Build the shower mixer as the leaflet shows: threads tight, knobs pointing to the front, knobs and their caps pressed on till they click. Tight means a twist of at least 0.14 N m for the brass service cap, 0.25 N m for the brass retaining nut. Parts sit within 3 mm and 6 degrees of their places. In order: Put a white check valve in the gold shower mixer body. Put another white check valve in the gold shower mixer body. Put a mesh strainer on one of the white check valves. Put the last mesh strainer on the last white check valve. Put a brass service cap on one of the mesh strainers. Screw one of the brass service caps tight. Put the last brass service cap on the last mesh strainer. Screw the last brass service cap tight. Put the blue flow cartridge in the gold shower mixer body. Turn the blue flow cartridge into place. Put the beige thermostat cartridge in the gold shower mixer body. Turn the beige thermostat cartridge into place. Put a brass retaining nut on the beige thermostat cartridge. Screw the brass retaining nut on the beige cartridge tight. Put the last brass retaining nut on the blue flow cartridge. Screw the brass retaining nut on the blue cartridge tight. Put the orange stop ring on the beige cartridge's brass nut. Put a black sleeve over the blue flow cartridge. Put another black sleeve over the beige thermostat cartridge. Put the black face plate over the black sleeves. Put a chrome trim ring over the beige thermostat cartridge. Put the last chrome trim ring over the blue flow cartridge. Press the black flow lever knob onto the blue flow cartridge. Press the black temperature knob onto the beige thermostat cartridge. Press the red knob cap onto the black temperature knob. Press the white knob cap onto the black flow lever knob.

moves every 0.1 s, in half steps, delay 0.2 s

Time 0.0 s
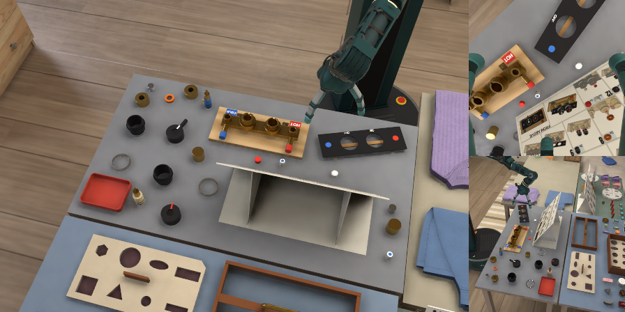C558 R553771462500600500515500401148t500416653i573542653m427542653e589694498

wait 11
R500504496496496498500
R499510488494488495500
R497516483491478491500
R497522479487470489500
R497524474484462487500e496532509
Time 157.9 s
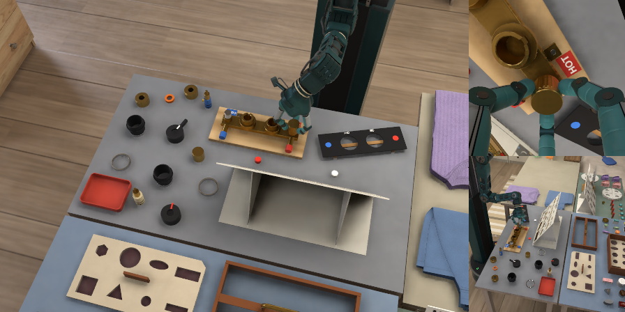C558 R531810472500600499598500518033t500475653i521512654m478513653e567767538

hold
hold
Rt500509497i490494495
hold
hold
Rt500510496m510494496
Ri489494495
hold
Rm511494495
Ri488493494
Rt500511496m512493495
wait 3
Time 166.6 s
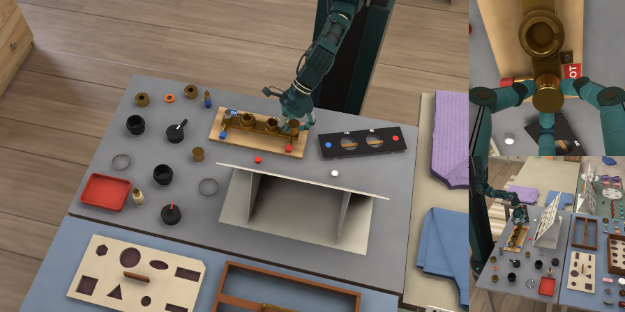C558 R531810472500600500581500559031t500478653i522513652m480512652e571750543

R502500501502546501500t500512495i484491493
R502500501503546499500t500514494i483490492m515492492
R503500499501546498500m515491492
R503500499500546500500i483490492
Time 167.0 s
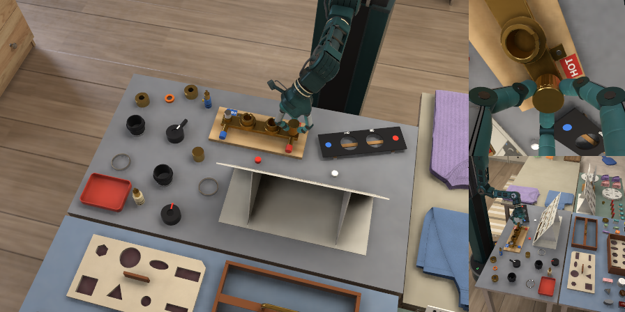C558 R531810472499600500595501530031t500478653i522512652m480512652e568750540

R503500499500546500500
R503500499500546500500
R503500499501544498500
R503500499501544498500
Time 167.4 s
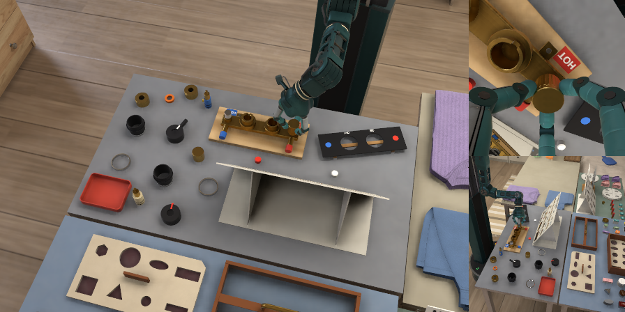C558 R531810472499600500600501497030t500478653i522512652m480511652e566751535

R503500499501546498500
R503500499500546500500
R503500499500546500500
R503500499500542500500
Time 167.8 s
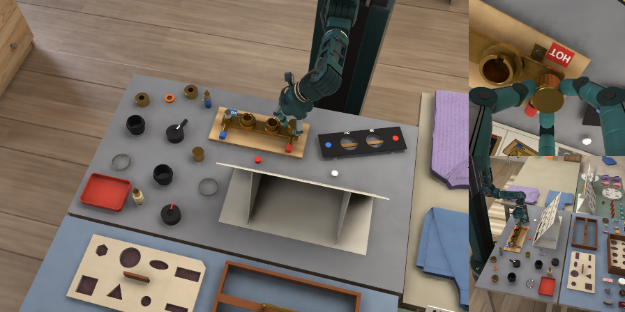C558 R530810472500600500594500465030t500478653i522512652m480511652e565751529

R503500499501528498500
hold
hold
Rt500511496i487492495m512494495
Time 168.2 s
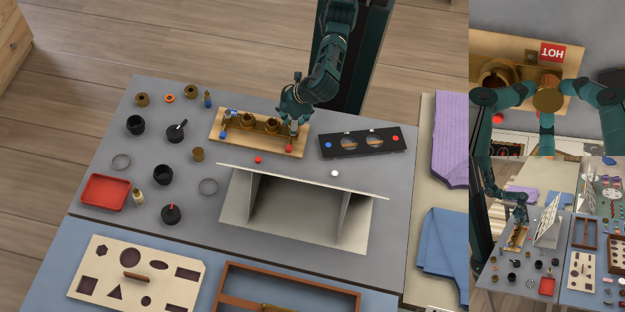C558 R530810472499600501580501440030t500478653i521512652m480512652e563751525

Rt500504499i495497499m504498499
Rt500499500i501500500m499500500
Rt500499500
Rt500498499i502501499m499501499
Ri502501500m498501500
Rt500494500i505503500m495503500
Rt500494500i503502500
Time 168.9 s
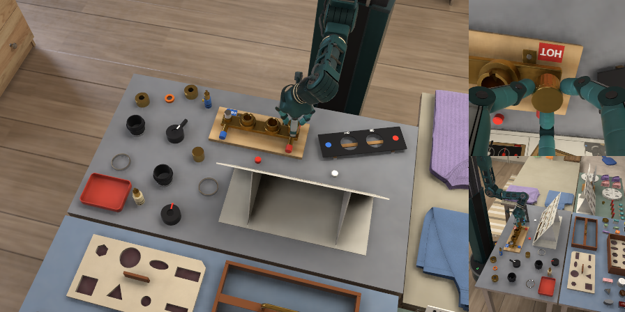C558 R531810472500600501580501440035t500475653i523513652m478513652e563751524

Rm497502500
Rt500499500
R500500500500498500500
R502500501500484500500
R502500501500466500500
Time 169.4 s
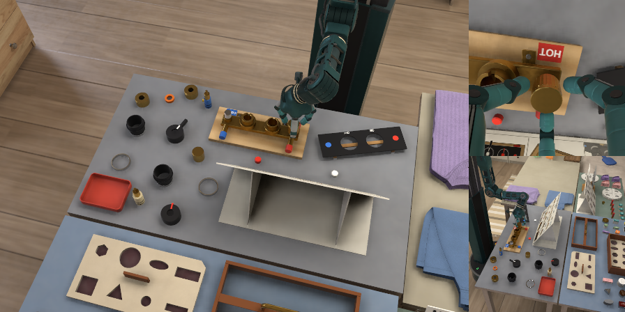C558 R531810472500600501580500440045t500469653i527515652m474515652e563751524

R502500501498440499500
R502500501498420499500
R500500500500410500500
R500500500500408500500
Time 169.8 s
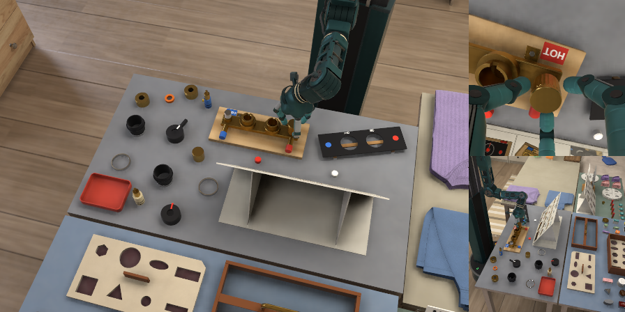C558 R531810472500600501592500461044t500470653i527515652m474515652e564751528

R500500500498406499500
R500498500497406501500
R499498502497408501500
R501500503498414499500
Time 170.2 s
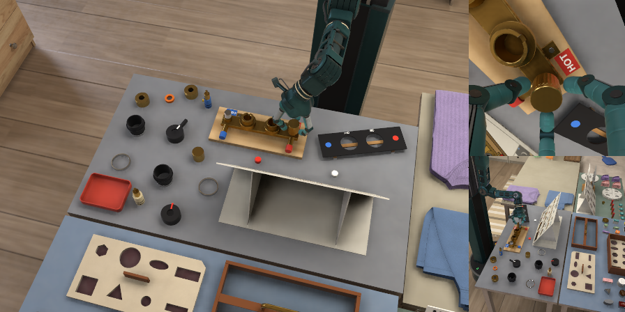C558 R531810472501600501597499525044t500470653i527515652m474515652e568750538

R499500502500444500500
R498500499499478502500
hold
Rt500503500i498499500m502499500
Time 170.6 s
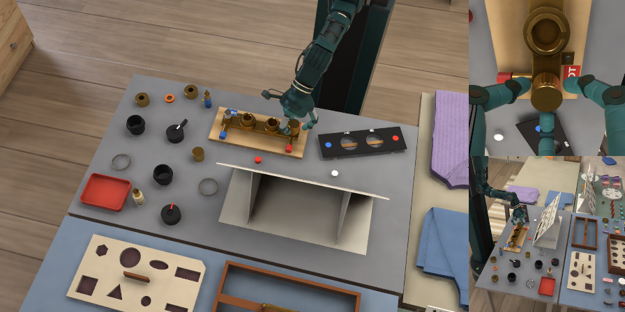C558 R531810472500600501568499573044t500470653i527515652m474515652e572749544

Rt500506500i496498500m504498500
hold
Rt500506500i496498500m504498500
Rt500501500i496498500m504498500
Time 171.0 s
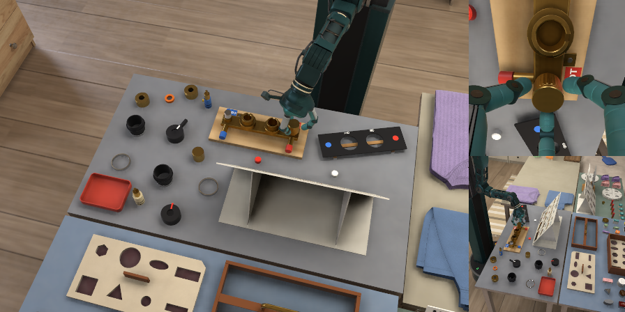C558 R531810472500600500567500574041t500472653i525515652m475514652e572749544

Ri498499500
R500500500500502500500i500500499m504498500
R500500500500518500500t500503499i498499499m501500500
R500500500500534500500t500508497i492495497m506497497
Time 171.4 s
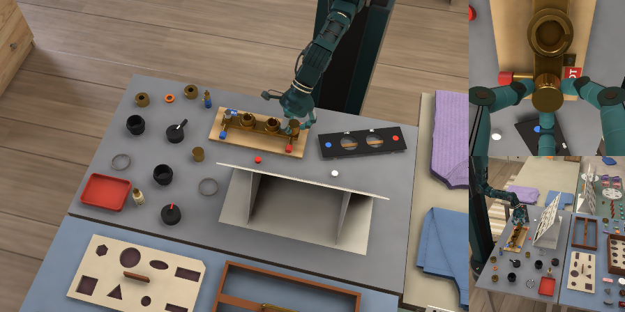C558 R531810472500600500567500574034t500475653i523513653m479512652e572749544

R500500500500544500500t500512496i487492495m510494495
R499500502500546500500t500511496m510494495
R500500500500546500500
R502500501500546500500i488493495m511494495
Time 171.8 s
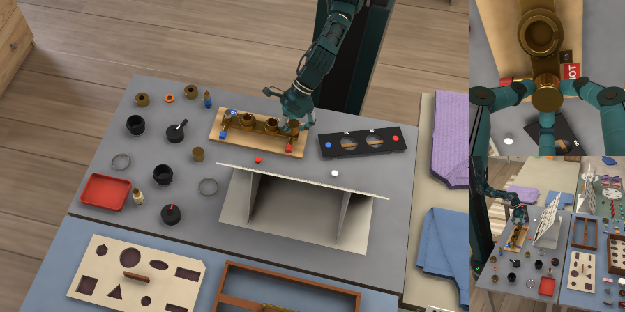C558 R531810472500600500581500559031t500476653i521512652m481511652e571750543

R502498501500546500500t500511496
R502498501500546500500t500512495i487492494m512493494
R502500501502544501500t500513494i486491493m513492493
R501500503502544501500t500514494i484491493m515491493
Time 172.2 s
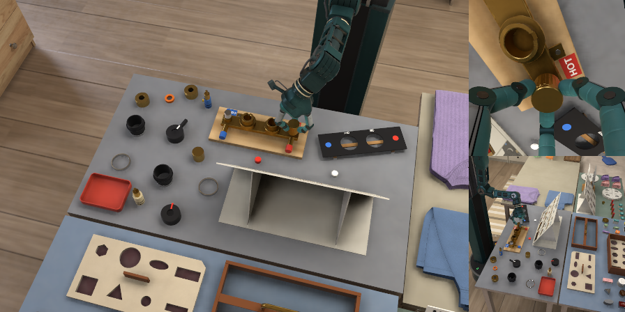C558 R531810472500600500596500530030t500476653i521512652m481511652e568750540

R501500503501546498500
R502500501501546498500
R502500501500546500500
R504500502500546500500
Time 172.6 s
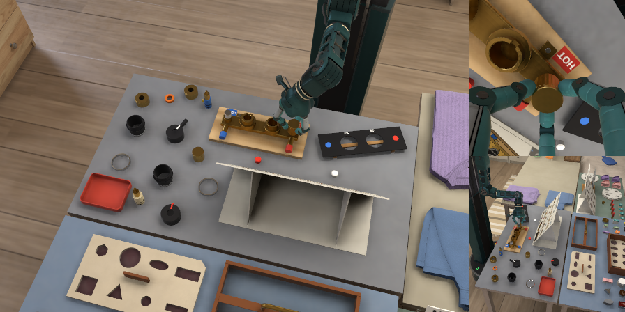C558 R531810472500600500600500497030t500477652i521512652m481511652e566751535

R502500501501546498500
R502500501501544498500
R502500501502544501500
R502500501502542501500t500513495i486492493m513492493
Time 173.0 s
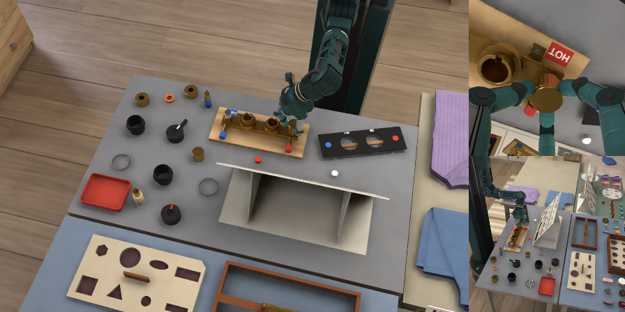C558 R531810472500600500594500465030t500477652i521512652m481511652e565751529

R502500501501528498500t500514494i485491492m515491492
hold
hold
Rt500510496i488493495m511493495
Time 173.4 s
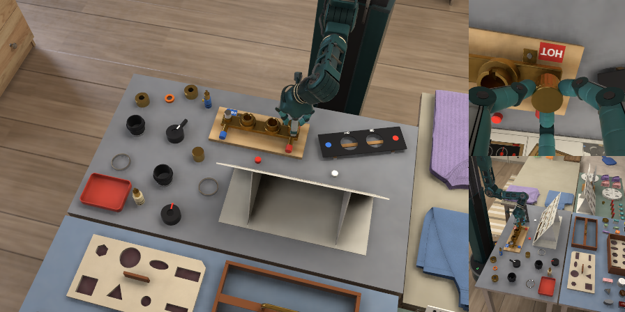C558 R531810472500600500580500441030t500477652i521512652m481511652e563751525

Rt500504499i496498499m504498499
Rt500499500i501500500m499500500
Rt500499500i501501500
Rt500498500i502501500m499501500
Rt500498500i502501500m499501500
Rt500495500i504502500m496503500
Rm495503500
hold
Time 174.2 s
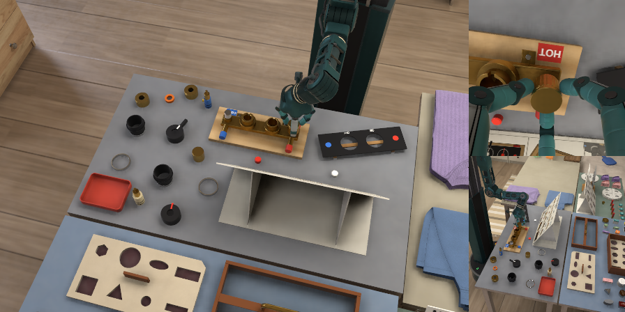C558 R531810472500600500580500440035t500474653i523513652m478512652e563751524

R500500500
R500500500500494500500
R500500500500460500500
R500500500500422500500
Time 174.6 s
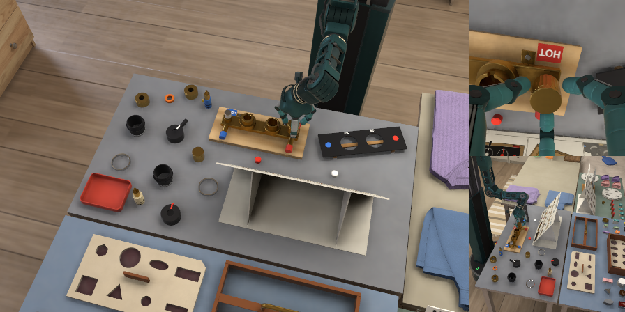C558 R531810472500600500580500440044t500469653i526515652m474515652e563751525

R501500503500400500500
R501500503497396501500
R502500501498396499500
R500500500500398500500
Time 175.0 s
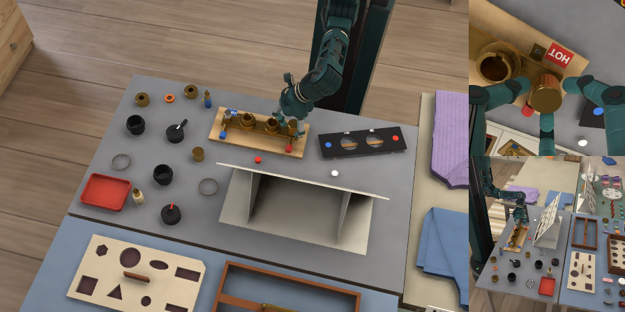C558 R531810472501600501598500482044t500469653i526515652m473515652e565751532

R498500499497402501500
R500500500497406501500
R498498499497436501500
hold
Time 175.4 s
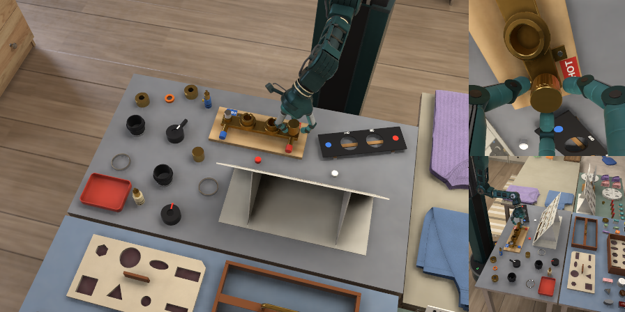C558 R531811472500600501585499553044t500469653i526515652m473515652e570750542

hold
R500500500500500500500t500503499i499499500m502499500
Rt500506499i496498500m504497500
hold
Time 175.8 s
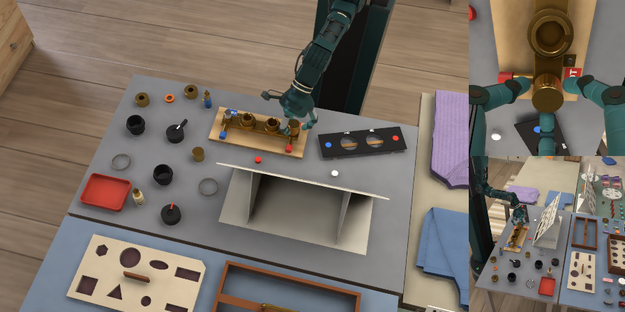C558 R531810472500600500567500574044t500469653i526515652m473515652e572749544

Rt500505500i496498500m504497500
Rt500504500i496498500m504497500
Rt500504500i498499500m504497500
Rt500499500i500500499m504497500
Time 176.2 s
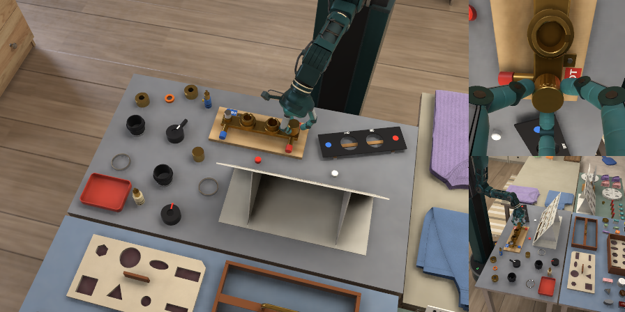C558 R531810472500600500567500575035t500475652i523513653m477513653e572749544

R502500501500514500500t500502499i496498499m503498499
R502502501500532500500t500507497i490494496m508495496
R500502500500544500500t500511496i486492495m511494494
R500500500500546500500i488493495
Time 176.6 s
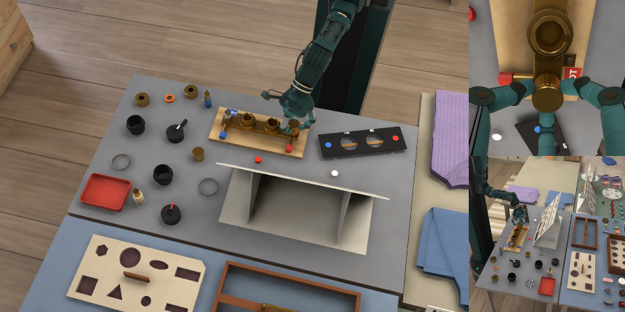C558 R531810472500600500569500572033t500475653i522513652m480511653e572749544

R500500500500546500500
R500500500500546500500i489493495
R499500502500546500500i489493495
R499500502500546500500i489493495
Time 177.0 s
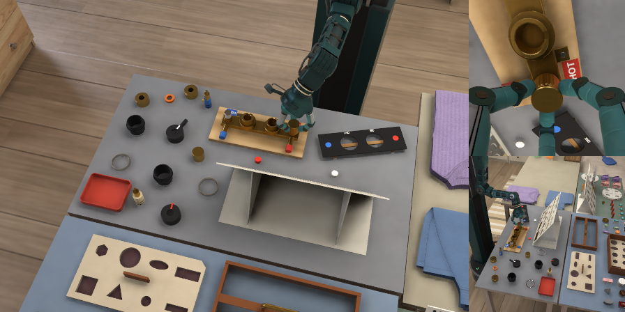C558 R531810472500600500588500547030t500476652i521512652m481511652e569750542

R502500501501546498500
R502500501501546498500
R502500501500546500500
R502500501502544501500t500511495i488492494m512493494
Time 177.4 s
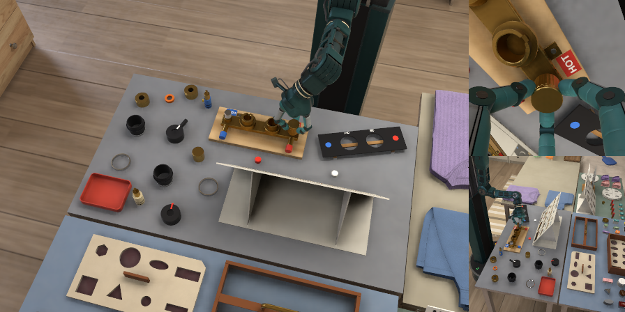C558 R531810472500600500599500515030t500476652i521512652m481511652e567751538

R502500501502544501500t500510496i489492495m510494495
R502500501501546498500i490492495m510493495
R502498501501546498500t500511496i489492495m511493495
R502500501501546498500t500512495i487491494m512492494
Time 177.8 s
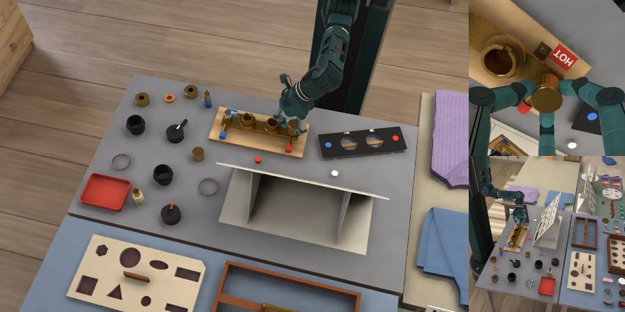C558 R531810472499600500599501483030t500476652i521512652m481511652e566751533

R502500501500544500500t500513495i486490493m514491493
R502500501500544500500t500514494i485489492m515490492
R502500501500530500500i485489492m515490492
Ri485489492m515490492
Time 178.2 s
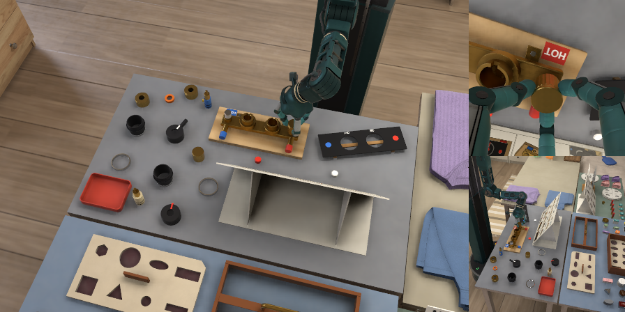C558 R531810472500600500588500452030t500476652i520512652m481511652e564751527

R502498501501502498500i485489492m514490492
Ri486489492m514490492
Ri486489492m515490492
Rt500512495i488491494m512491494
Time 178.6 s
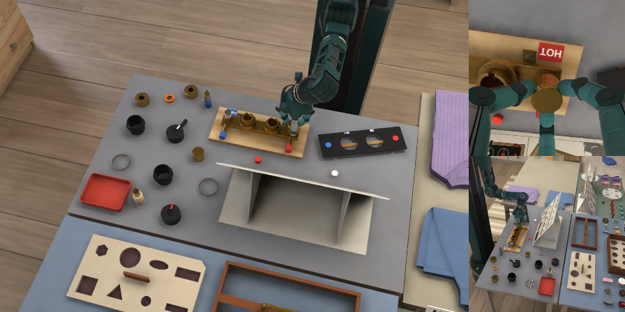C558 R531810472500600500580500440029t500477652i520512652m481511652e563751525

Rt500505498i495496498m505496498
Rt500499500i501500500m499500500
Rt500499500
R502500501t500498500i501501500m499501500
Rt500498500i502501500m499501500
Rt500496500i504502500m496502500
Rt500496500i504502500m495503500
hold
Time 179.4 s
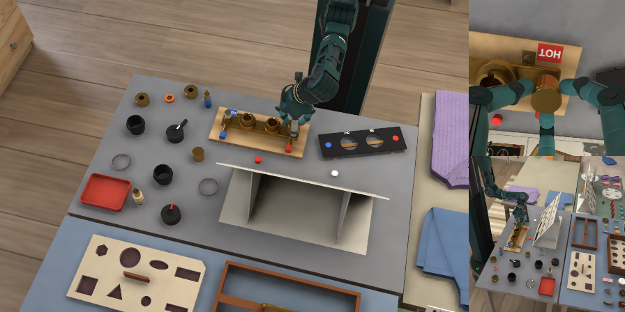C558 R531810472500600500580500440036t500473652i522513652m478513653e563751525

Rm498501500
R500500500500498500500
R500500500500468500500
R501500498500428500500
